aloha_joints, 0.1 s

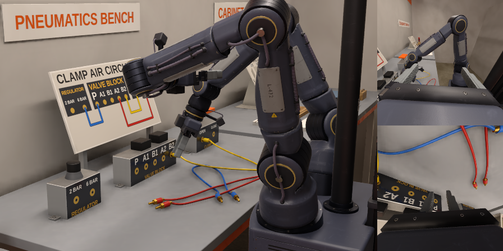R joints -45 38 -44 106 36 30 -59, 512 -89 113, 33 25 -91, -62 79 0, 31. L joints 9 2 -4 109 60 100 68, 327 120 400, -15 -99 -7, -99 15 5, 110. Torso joints 526. Base. Camera -309 1337 587, 47 -85 -23, -88 -48 0
[0.151, 0.044, -0.065, 1.896, 1.041, 1.745, 1.180, 1.00, -0.781, 0.663, -0.764, 1.851, 0.630, 0.528, -1.029, 0.28, 0.526, 0.000, 0.000, 0.000]

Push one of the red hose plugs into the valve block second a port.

[0.151, 0.044, -0.065, 1.897, 1.041, 1.744, 1.179, 1.00, -0.814, 0.681, -0.697, 1.847, 0.627, 0.542, -1.091, 0.28, 0.527, 0.000, 0.000, 0.000]
